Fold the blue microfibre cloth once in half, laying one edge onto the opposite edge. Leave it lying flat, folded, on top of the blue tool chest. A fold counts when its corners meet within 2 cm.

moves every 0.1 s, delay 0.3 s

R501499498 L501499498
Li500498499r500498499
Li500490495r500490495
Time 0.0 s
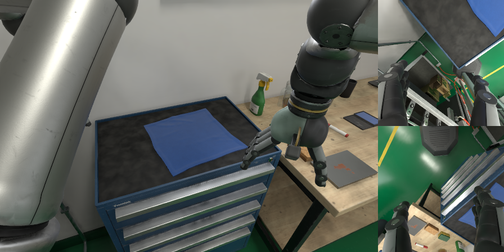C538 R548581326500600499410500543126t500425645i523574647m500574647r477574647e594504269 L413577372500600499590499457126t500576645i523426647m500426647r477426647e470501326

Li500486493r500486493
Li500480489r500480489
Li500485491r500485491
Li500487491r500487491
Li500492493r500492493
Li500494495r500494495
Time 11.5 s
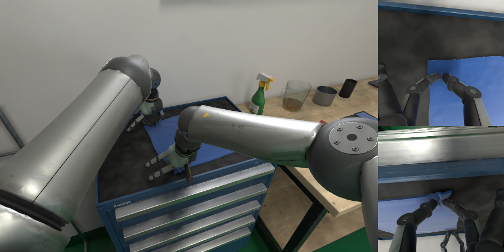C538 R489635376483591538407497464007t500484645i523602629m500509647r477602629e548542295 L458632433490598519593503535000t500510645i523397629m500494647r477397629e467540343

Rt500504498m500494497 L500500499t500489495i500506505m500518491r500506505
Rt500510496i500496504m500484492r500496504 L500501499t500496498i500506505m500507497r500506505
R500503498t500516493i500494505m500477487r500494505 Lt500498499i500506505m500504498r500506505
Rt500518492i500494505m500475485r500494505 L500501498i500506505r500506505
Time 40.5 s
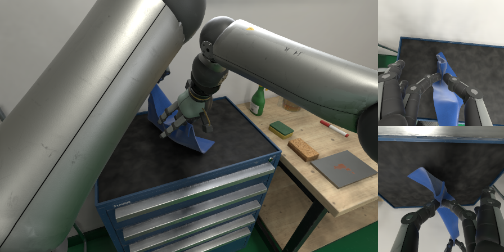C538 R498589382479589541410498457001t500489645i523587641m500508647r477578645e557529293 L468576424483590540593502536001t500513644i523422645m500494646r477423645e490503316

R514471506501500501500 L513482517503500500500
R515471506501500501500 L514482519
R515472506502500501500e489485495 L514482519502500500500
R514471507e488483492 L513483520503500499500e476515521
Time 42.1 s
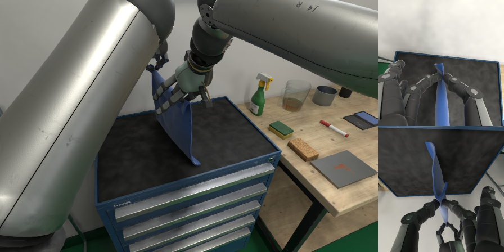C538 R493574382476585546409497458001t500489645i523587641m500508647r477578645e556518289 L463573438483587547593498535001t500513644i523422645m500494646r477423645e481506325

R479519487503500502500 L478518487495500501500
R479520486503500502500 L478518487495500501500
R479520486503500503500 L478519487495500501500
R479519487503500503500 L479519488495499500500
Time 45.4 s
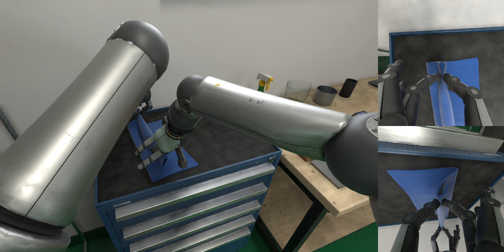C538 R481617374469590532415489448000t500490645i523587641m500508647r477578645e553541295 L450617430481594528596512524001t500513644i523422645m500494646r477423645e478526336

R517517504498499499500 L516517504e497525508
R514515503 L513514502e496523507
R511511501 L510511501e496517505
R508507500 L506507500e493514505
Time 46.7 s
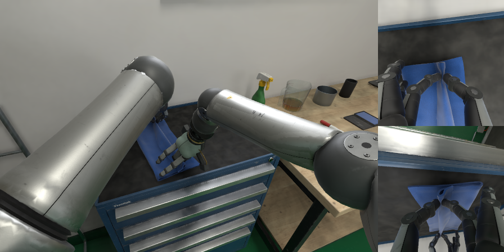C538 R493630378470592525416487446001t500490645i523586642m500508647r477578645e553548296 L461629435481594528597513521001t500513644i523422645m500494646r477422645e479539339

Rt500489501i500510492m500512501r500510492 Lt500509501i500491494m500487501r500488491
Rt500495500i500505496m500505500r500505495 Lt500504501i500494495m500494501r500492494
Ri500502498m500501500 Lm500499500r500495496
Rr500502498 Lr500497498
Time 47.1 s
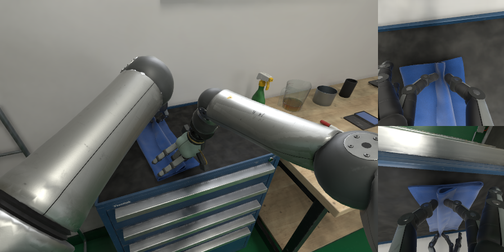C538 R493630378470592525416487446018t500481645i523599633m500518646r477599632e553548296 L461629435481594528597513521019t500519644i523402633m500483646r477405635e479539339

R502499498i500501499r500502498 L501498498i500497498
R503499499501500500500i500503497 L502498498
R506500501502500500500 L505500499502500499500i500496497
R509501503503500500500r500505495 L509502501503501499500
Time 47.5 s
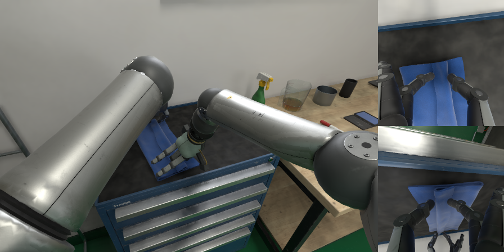C538 R493630378470592525417487446024t500478645i523600631m500520646r477598633e553548296 L461629435481594528597513521025t500522645i523401632m500479647r477398630e479539339

R513502506504501500500 L514502502504501499500i500499499
R517502508505501500500 L518502503505501498500
R520502510506501500500 L520502505506500497500
R521501511507501500500 L520501505506500498500i500498498e508512498
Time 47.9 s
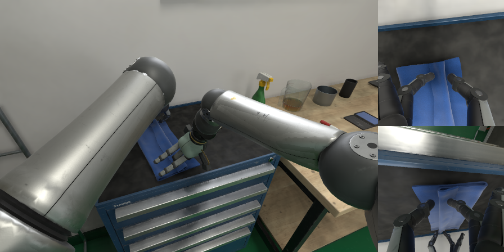C538 R496630380470591528416489446024t500478645i523600631m500520646r477597634e557548296 L464630436482593531597512521025t500522645i523398630m500480646r477397629e481539338

R519500510 L519500504504501499500
R516497508 L515498503
R509492504501500501500 L508491502
R502486498502500501500 L502485498501500500500
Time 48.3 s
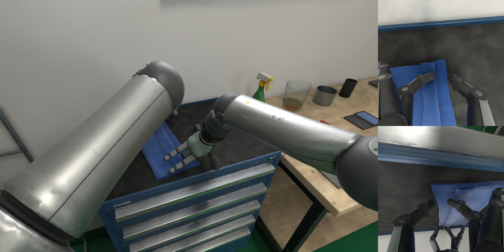C538 R504631385471588537416494447024t500478645i523600631m500520646r477598633e563549295 L472631439485591538598507521025t500522645i523399631m500480646r477397629e485542337

R503476491503500500500 L500476490503500499500
R504468484503500501500 L500469483503500499500
R507464478503500501500e527477492 L498464477503500500500
R507463474503500501500e530477489 L497462474503500500500
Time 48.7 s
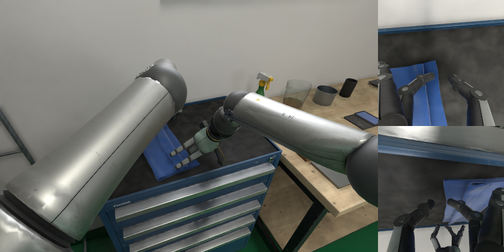C538 R507627386470587538416494447024t500478645i523600631m500520646r477598633e568546294 L475627440486591540598506521025t500522645i523399631m500480646r477397629e488538334

R507464473503500501500 L496463473503500500500
R506468473503500501500 L496468473503500500500e516475477
R505476478 L496476478e509479482
R504484485 L497484484e503486490
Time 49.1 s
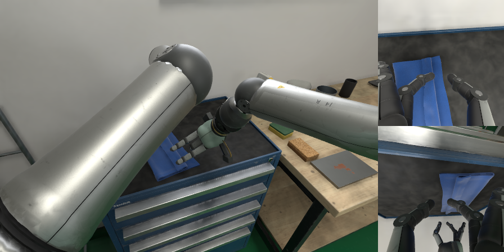C538 R509612378469585543416496447024t500478645i523600631m500520646r477598633e581537290 L474612431487589545598504521025t500522645i523399631m500480646r477397629e498526324

R502492492 L499492491e500492496
hold
hold
R500499499
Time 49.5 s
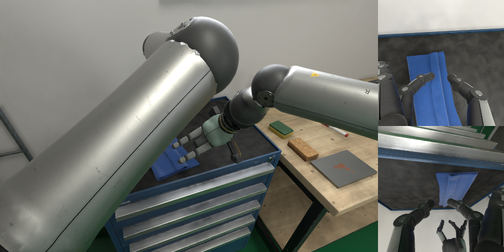C538 R512602370469584545415497447024t500478645i523600631m500520646r477598633e588533287 L472603423487587547598503521025t500522645i523399631m500480646r477397629e502519318

R499499498t500501500i500502498m500499500 L499499498
R493501498t500504500m500496500 L495501499499498499500
R486505499499501499500t500504499i500502498m500494498r500504496 L491504501497497498500
R478510501498502498500t500501500i500503497m500499500r500505496 L486509504494496498500
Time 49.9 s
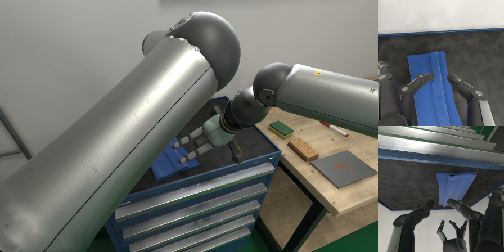C538 R512603370469584544416497447024t500478645i523600631m500520646r477598633e587532286 L472603422487588546598504521025t500522645i523399631m500480646r477397629e502518318

R472513502498503498500 L482513505493495497500
R470515501498504498500t500505499i500502498m500493498r500503497 L480515505492495496500
R470517500498504498500t500500501i500503497m500500501r500503497 L480516505491494496500
R471519500498503498500t500502500m500497500r500502498 L482517504491494497500
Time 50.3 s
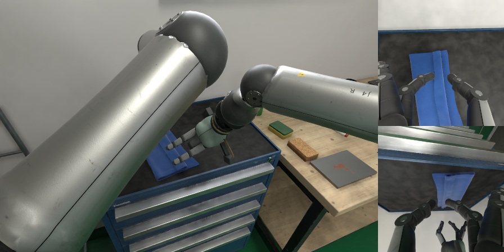C538 R504606371471585543415497448018t500481644i523599632m500517646r477599632e578534290 L467606424487591540597503526025t500522645i523399631m500480646r477397629e494520325

R474520500498503498500t500507498i500502499m500490497r500501499 L484520503492494497500
R477523500498504498500t500500501i500504496m500501500r500504496 L485523503493494497500
R479526500498503499500m500504501r500504496 L487525503493495497500
R483526499499502499500t500497501r500504496 L489525502494496497500e468530518
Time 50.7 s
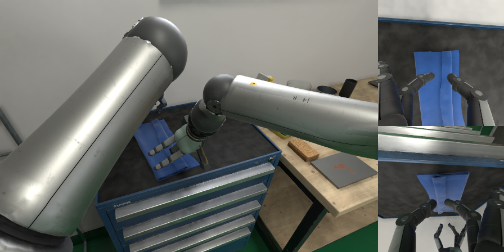C538 R491614371476588541412498453014t500482645i523598633m500514646r477599632e563539294 L460615426489596526594502534025t500522645i523399631m500480646r477397629e480524335

R487524499500502499500 L491524501496497498500e473532515
R491520499 L495520500497498499500e479527511
R494515498500501500500 L497515499498498499500e482521508
R496511498e491521500 L498510498e485517505
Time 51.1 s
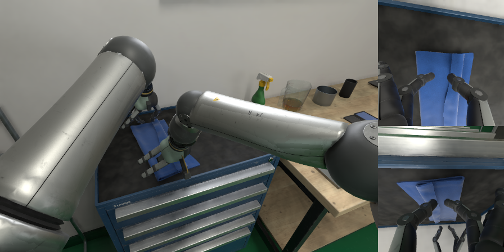C538 R483626372480589540410499457014t500483645i523602629m500515646r477599633e552545295 L454626428491598515591502541025t500522645i523399631m500480646r477397629e468535342

R498506498e495525500 L498506498e491509503
R501504498499500499500e496517500 L499502498500500500500e492509503
Le492509502
R500499498500500500500
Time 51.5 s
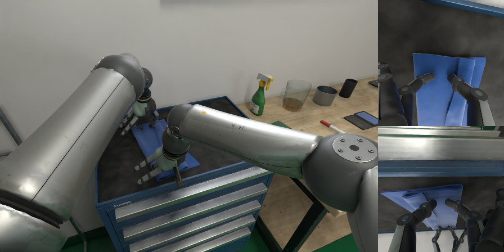C538 R480632372480590540409499458015t500482645i523602629m500516646r477598633e550553296 L452633429492599512590502543025t500522645i523399631m500480646r477397629e464540344

hold
hold
hold
L501499497
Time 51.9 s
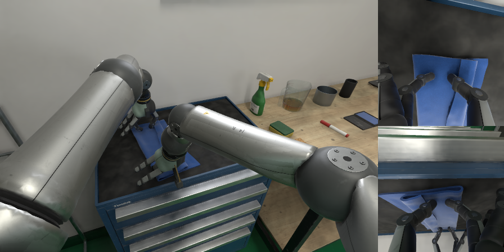C538 R480633372481590539409499458015t500483645i523602629m500516646r477598633e549555296 L452633429492599512590502543024t500522645i523399631m500480646r477397629e463542344

L501500497
hold
L501499497
hold
Lt500500499
hold
R501500499 L501500497
R501501499 L501501497
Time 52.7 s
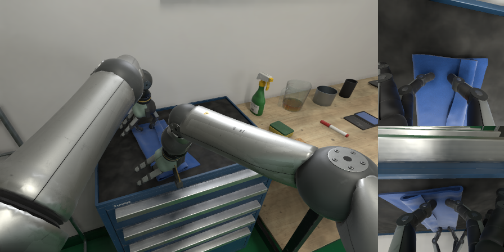C538 R480633372481590539409499458015t500483645i523602629m500516646r477598633e549555296 L452633429492599512590502543024t500522645i523399631m500480646r477397629e463541344

R500501499
R500501499 L500500498t500498500i500499499m500505499
Lt500494498i500501501m500511496r500503503
Lt500489497i500504504m500518494r500506505
Lt500491498i500507505m500512496r500507506
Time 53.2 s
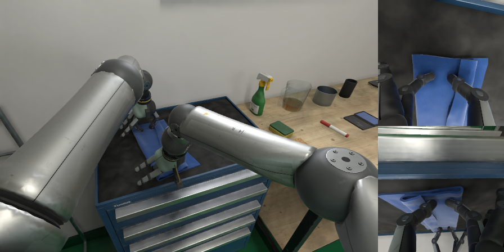C538 R480634372481590539409499458015t500483645i523602629m500516646r477598633e548555296 L452634429492599512590502543023t500521644i523399631m500481646r477397629e463542344

Rm500501501 Lt500496500i500507506m500504500r500506505
Li500507505m500499501r500506505
Lt500499501i500507504m500498502
Rt500499501 Lt500500501i500502501m500497502r500502501
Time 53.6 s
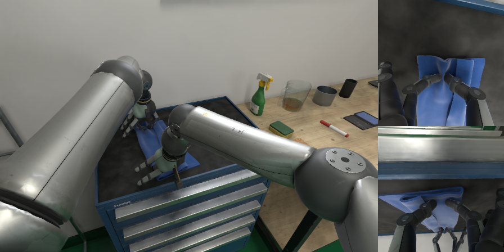C538 R480634372481590539409499458015t500483645i523602629m500516646r477598633e548555296 L452634429492599512590502543004t500514643i523405636m500492643r477403634e463542344

L501500498r500498498
R500501499 Li500497498
L500501497i500496497m500498501r500499499
Li500495496r500499499
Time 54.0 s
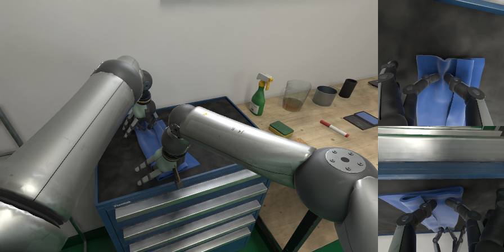C538 R480634372481590539409499458015t500483645i523602629m500516647r477598633e548555296 L452634429492599512590502543007t500514644i523411639m500490645r477408638e463542345

Rt500499500 Lt500501501i500494496r500498498
L500501498i500495497r500496497
Li500496497m500498501
Lr500497498
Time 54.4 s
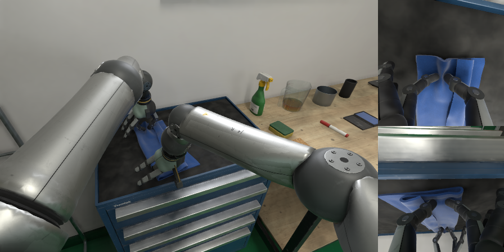C538 R480634373481590539409499458015t500483645i523602629m500516647r477598633e548555296 L452634429492599512590502543008t500514644i523406636m500489645r477406636e463542345

Li500498499
Rt500498500m500502500 Lr500498499
hold
R501501499 Li500499499
Lr500499499
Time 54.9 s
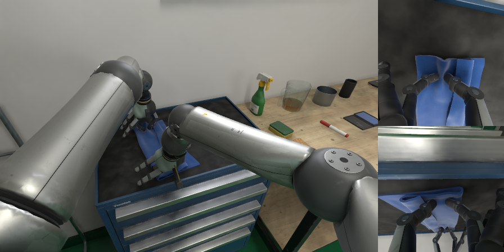C538 R480634373481590539409499458016t500482644i523602629m500516646r477598633e548555296 L452634429492599512590502543008t500514644i523401632m500489645r477400632e463542345

R501501499
Rt500501500m500498499
Rt500505498i500497503m500491497r500502498
Rt500510497i500495504m500484494r500498501
R500501499t500511496i500494505m500484493r500496503
R500501499t500507498i500494505m500491497r500495504 Lr500501500
Rt500503500i500494505m500500501r500497502
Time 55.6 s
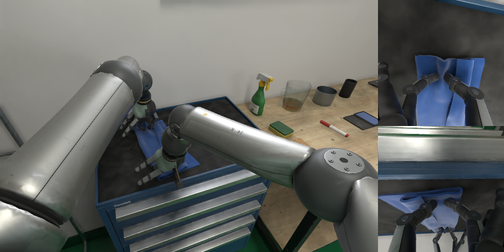C538 R480634373481590539409499458005t500486643i523600631m500509644r477596635e548555296 L452634429492599512590502543008t500514644i523400631m500489645r477399631e463542345

Rt500500501i500493505m500503503r500498501
Ri500493504m500504502r500500499e500523498 Lr500499500
Ri500494504m500503502r500500499e500539496
Rt500499501i500497502m500503502r500499500
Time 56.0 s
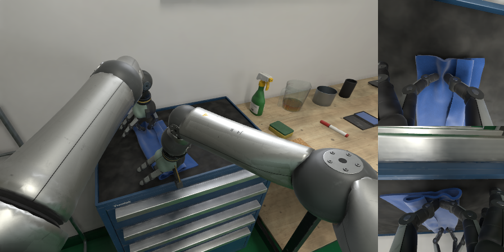C538 R480635373481590539409499458000t500490643i523594636m500504642r477590639e548555296 L452634429492599512590502543008t500514644i523400631m500489645r477401631e463542345

R502501499t500497501i500501500m500505502r500501500 L501501498t500503500m500496501
R503500499t500488502i500507495m500513502r500507496 L502501498t500511501i500499499m500489502r500500499
R504500500t500480502i500512491m500521502r500511492 L503501499t500518501i500498498m500482501r500498498
R505501501t500480502i500512491m500521502r500509493 L504501499t500518501i500497498m500482501r500497497
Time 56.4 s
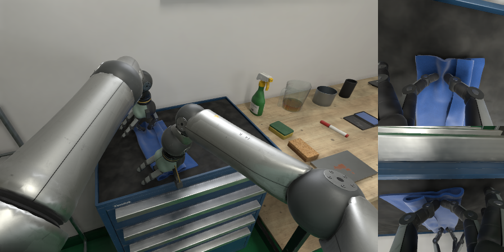C538 R479635373480590539409499458000t500489643i523588640m500507645r477590639e548565295 L452634429492599512590502543009t500514644i523400631m500488646r477399631e463543345

R505501501t500480501i500509493m500519501 L503501499t500517500m500483500r500497498
R505501501t500482501m500516501r500504496 L504501499t500515500m500486500r500496496
R505501501t500484501m500514501r500503497 L504501499t500513500m500488500r500497497
R506501501t500487501m500511501r500503497 L504501498t500511500m500491500
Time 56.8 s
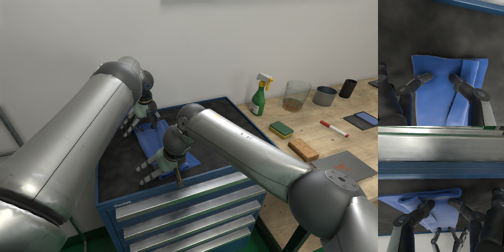C538 R481635373481590539409499458032t500475644i523602630m500525646r477599632e549565295 L453634430492599512590502543038t500528645i523397629m500472646r477400631e462543345

R506501500t500490500m500508500r500503498 L503501498
R505501500t500505500i500499501m500491499 L503501498t500496500i500502501m500507500r500501501
R504501501t500515498i500496504m500477496r500499501 L502501498t500487499i500504504m500518498r500506505
R504501500t500521496i500493506m500470493r500494505 Lt500481497i500506505m500527494
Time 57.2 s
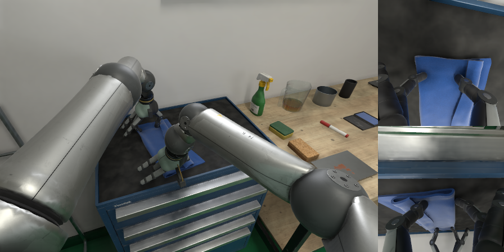C538 R482635374481590539409499458058t500463645i523603629m500538647r477600632e550565295 L455635430492599512590502543057t500538644i523397629m500463646r477397629e462544345

Rt500499501i500501499m500504501r500502498 L500502497t500483497i500506505m500523494r500506505
R501501499t500499501m500503502r500503497 Lt500488498i500506505m500511497r500506505
Rt500503501i500501499m500496501r500501499 Lt500494500i500506505m500502501r500506505
Rt500507499i500495504m500486497r500494505 Lt500498501i500507505m500497503r500507505
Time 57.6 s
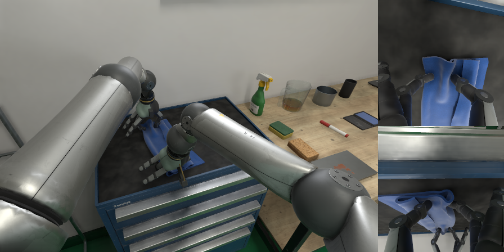C538 R483635374481590540409499458022t500476643i523598633m500515642r477598633e550565295 L455635430492599512590502543025t500525643i523402633m500483643r477402633e462544345

R501501499t500504500i500494505m500492498r500494505 Li500505503m500496503r500506504
Rt500503500i500494505m500498500r500494505 Lt500500502i500501500m500496503r500502501
Rt500501501i500494505m500501502r500494505 Lt500501502i500499499m500496502
Rt500497502i500497502m500506503r500496502 Lt500504502i500498498m500494502r500498498
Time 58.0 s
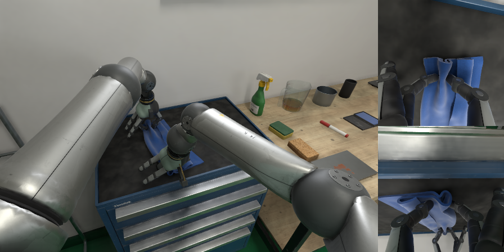C538 R483635375481590540409499458018t500477643i523597634m500513644r477597634e550565295 L455635430492599512590502543014t500518642i523410639m500487643r477410639e462544345

R500500498t500482503i500503498m500521504r500503498 L500500497t500515502i500494496m500483502r500493495
R500499499t500468502i500505496m500537502r500509493 L500499498t500526501i500489492m500473502r500488491
R502499499t500466500i500507495m500537499r500511491 L500498498t500527501i500490492m500473501r500489492
R502497499t500468498r500507494 L501497498t500524500i500494494m500477500r500493494
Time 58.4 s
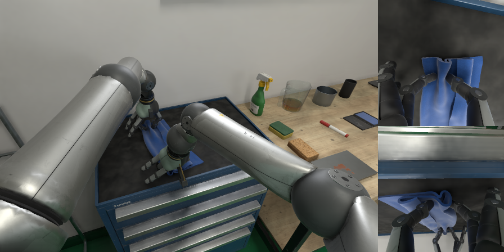C538 R483635375481590540409499458029t500474645i523592638m500521647r477591639e550565295 L455635431492599512590502543023t500521644i523408637m500481645r477409638e462544345

R503495499t500475496i500504496 L502495497t500519499m500483499
R502491499t500482496i500505495r500504496 L502491497t500515498i500498498m500490499
R501488498t500490497 L501487497i500498498m500501500r500497497
R501485498t500503500r500503498 L501484497t500499500m500505500
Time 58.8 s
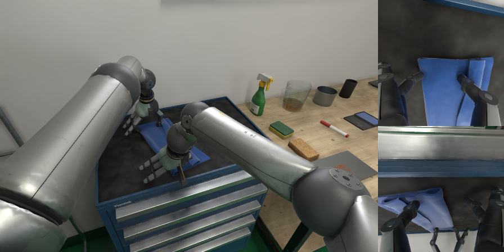C538 R483634374481590539409499458099t500439645i523598633m500557647r477598633e550564295 L455634430492599512590502543078t500548645i523401633m500452646r477399631e462543345

R502485499t500508502 L502484497501500500500t500494501m500505501
R504485500500499500500t500508502r500504496 L504485498502500501500t500493501i500495495
R508486502 L507486499503501502500
R512489504499498500500 L510489500504501502500
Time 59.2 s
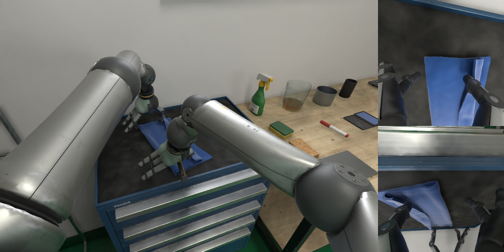C538 R483629374481590539409499458106t500434643i523602629m500558646r477599632e551562295 L455629430492599512590502543084t500554644i523403634m500452646r477400631e462541344

R514491505499497500500 L514492501505501503500
R516494507499497500500 L515495502506501504500
R518497507499497500500 L515497503507502504500
R518499507499496500500 L515499503507502503500
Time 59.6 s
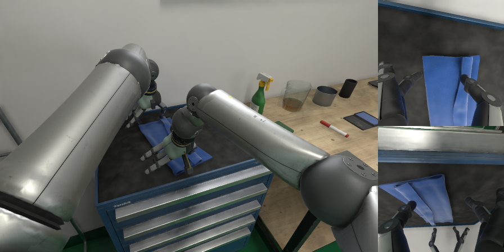C538 R487624376480590538410499456100t500439645i523602629m500558646r477602629e552559296 L458624431490598517591502542077t500548645i523402634m500454647r477400631e468537342

R516499506499496500500 L515499502506501503500
R513499505 L512499502505501503500
R511499504500498500500 L510499501505501503500
R508499502 L506499500
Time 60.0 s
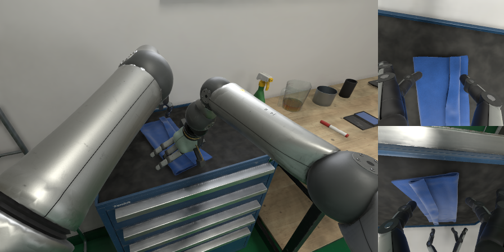C538 R495623380477591535413498450100t500440645i523602629m500558646r477603629e554557296 L465623434485595528591503540077t500548645i523402633m500454647r477400631e481536338

R505499500500499500500 L505499499502501501500
R502499499
R501499498
hold
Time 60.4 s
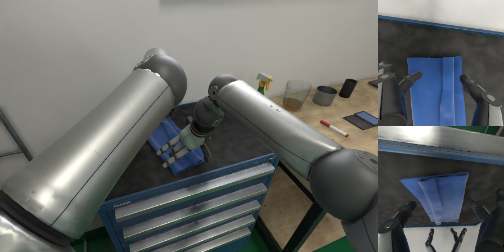C538 R498623382477591534414497448100t500440645i523602629m500558646r477603629e554556296 L468623435483593533592503539077t500548645i523402633m500454647r477400631e485537336

hold
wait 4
R495498494499500501500 L494498496499498500500
R489498491499499502500 L489498494497497501500
R483498488499499502500 L485497491496496501500
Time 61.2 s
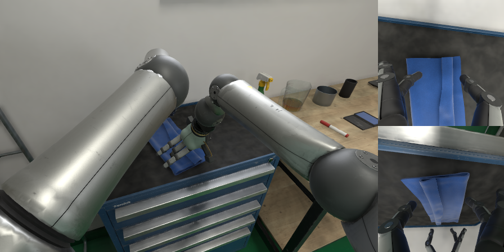C538 R498623383477591534415497448100t500440645i523602629m500558646r477603629e554556296 L469623435483593533592503539077t500548645i523402633m500454647r477400631e486537336

R481498486499499502500 L483498490495495501500
R480499485498499503500 L481500489494493501500
R481502486498498503500 L481502490493493502500
R484508489498498503500 L485508492493493502500
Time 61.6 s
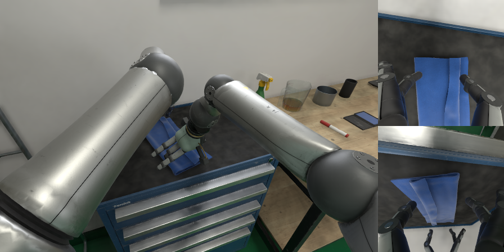C538 R492623379474591532415494447100t500440645i523602629m500558646r477603629e553556296 L463622433480594528590506544077t500548645i523402633m500454647r477400631e483536337

R489514492498499503500 L489514493493493501500
R495515494499499502500 L494515495496496501500
R499513497 L499513498
R502510498 L503510497
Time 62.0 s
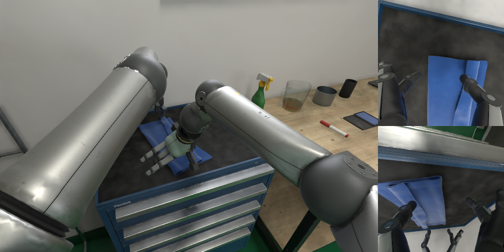C538 R484626374469591528417489446100t500440645i523602629m500558646r477603629e551560296 L455627430475596514584514553077t500548645i523402633m500454647r477400631e472540342

R503507498 L502506497
R502505498 L501504497
R500504498 L500504497
R500502498 L500502498
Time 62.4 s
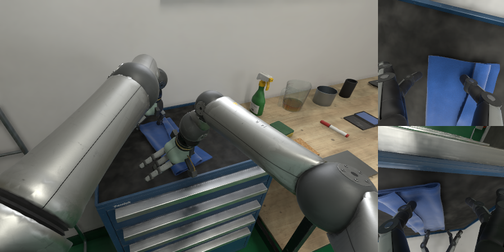C538 R484631374468591528417488445100t500440645i523602629m500558646r477603629e551563295 L455631430474596513583515553077t500548645i523402633m500454647r477400631e471543342

hold
hold
hold
hold
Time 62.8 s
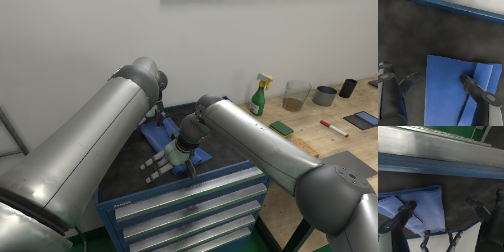C538 R484633374468591528417488445100t500440645i523602629m500558646r477603629e551564295 L455633430475596513583515553076t500548645i523402633m500454647r477400631e471544343

R500499498 L500498497
R501498498t500501500
R502498498 L502498498t500500501
R503499499 L503498499
R505499501 L504498500
R507499502 L506499500
R507499502 L507499501
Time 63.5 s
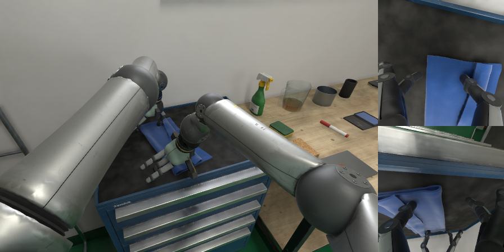C538 R484632374468591528417488445099t500441645i523602629m500558646r477603629e551563295 L456632430474596513583515553076t500548645i523402633m500454647r477400631e470544343

R508499502 L507499501
R508499502t500499501 L506499501
R507499501 L507499500
R504499500 L504499499t500500499
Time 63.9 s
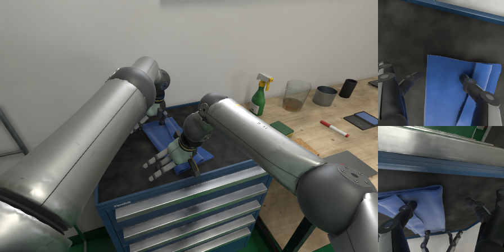C538 R487632376468591528417488445099t500441645i523602629m500558646r477603629e552563295 L458632432474596513583515553076t500547645i523402633m500454647r477400631e468546344

hold
Lt500501499
hold
Rt500499499
